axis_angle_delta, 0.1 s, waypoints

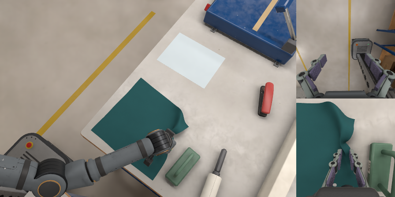R 532 -643 22, 34 -3 -94, -8 -100 0, 21. L 402 337 219, 0 0 -100, 0 -100 0, 106. Camera 279 -712 975, 34 23 -91, 59 -81 1

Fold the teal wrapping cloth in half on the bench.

right position: 0.1 1.0 -0.4; rotation: 0.61 -0.74 0.28 0.6; gripper: 0.6
left position: 0.0 0.0 0.0
